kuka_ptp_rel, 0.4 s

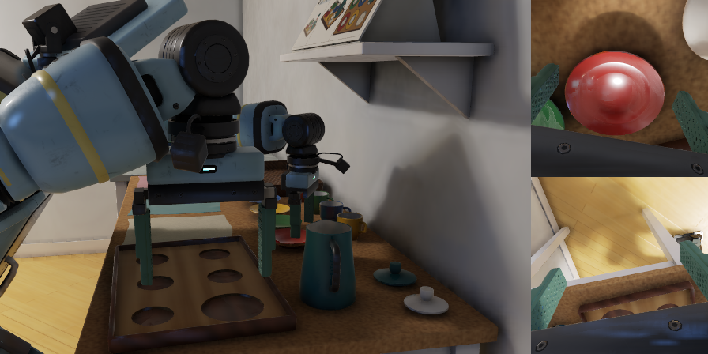R joints 154 88 -93 104 -82 115 -73, 392 -531 181, 0 0 -100, -100 0 0, 110. L joints 128 1 -92 49 94 -90 19, 646 22 50, 0 0 -100, -49 -87 0, 110. Torso joints 282. Base. Camera 352 -1037 378, 19 96 -20, 98 -20 0

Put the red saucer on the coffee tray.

L: PTP_REL {A1 -1.70, A2 -0.69, A3 -0.30, A4 -1.40, A5 -1.03, A6 1.32, A7 -0.71}
